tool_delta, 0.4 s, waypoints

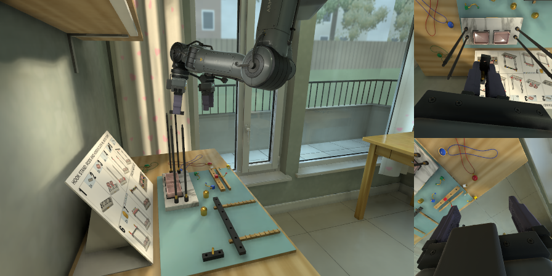R 5 165 1078, 0 100 0, 24 0 97, 94. L -120 138 811, -15 99 -3, 6 -2 -100, 15. Base. Camera 472, -1 30 96, 100 2 0

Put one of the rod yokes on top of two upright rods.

R500500500500500500500 L466430500502517479494 B500500500
